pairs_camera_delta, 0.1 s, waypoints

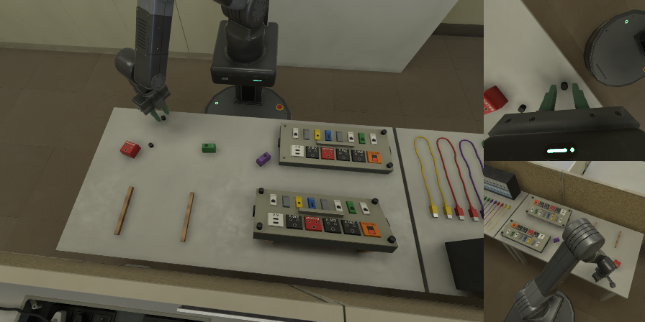R -291 -169 835, 2 42 91, 63 -71 31, 31. Base. Camera 1430, -2 -42 -91

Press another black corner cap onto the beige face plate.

position x=+0 y=+4 z=+8 rotation rx=+0.0 ry=-0.1 rz=-0.4 | base forward=+0 left=+0 turn_left=+0.0
